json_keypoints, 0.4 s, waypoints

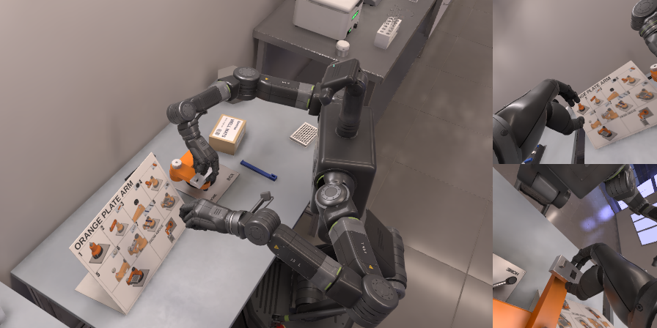R 435 66 223, 8 19 -98, -91 41 1, 32, tips 15 22 124, 23 69 125, 6 69 125, -11 43 56, -22 42 51. L 400 370 372, 51 -14 -85, -82 22 -53, 30, tips 15 -24 124, 24 -69 126, 6 -69 125, -10 -40 66, -22 -40 59. Base. Camera 222 1128 1423, 5 -69 -73, -99 -14 7
{"right": {"points": [425.6, 42.5, 340.1, 458.5, 55.2, 222.5, 411.3, 76.4, 223.0], "thumb": [14.7, 22.3, 124.0], "index": [23.2, 69.0, 125.2], "middle": [5.8, 69.3, 125.0], "ring": [-10.5, 42.9, 55.8], "little": [-22.0, 41.9, 51.3]}, "left": {"points": [338.6, 386.1, 473.8, 379.8, 375.1, 358.9, 420.6, 364.2, 385.4], "thumb": [15.4, -24.4, 124.1], "index": [23.7, -69.3, 125.5], "middle": [6.2, -69.2, 125.1], "ring": [-9.5, -40.4, 66.0], "little": [-21.8, -39.5, 59.4]}, "base": [0.0, 0.0, 0.000]}

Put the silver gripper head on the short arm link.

{"right": {"points": [424.6, 43.7, 328.4, 450.6, 59.7, 210.9, 416.6, 74.5, 211.2], "thumb": [18.4, 55.2, 112.1], "index": [22.0, 51.4, 120.1], "middle": [5.4, 54.5, 119.6], "ring": [-10.8, 43.2, 55.4], "little": [-21.3, 41.0, 52.2]}, "left": {"points": [338.4, 386.1, 473.8, 379.7, 375.2, 358.9, 420.4, 364.3, 385.4], "thumb": [15.4, -24.2, 124.8], "index": [24.3, -69.3, 125.6], "middle": [6.1, -69.1, 125.0], "ring": [-9.5, -40.4, 66.1], "little": [-21.6, -39.5, 59.5]}, "base": [0.0, -0.1, 0.000]}
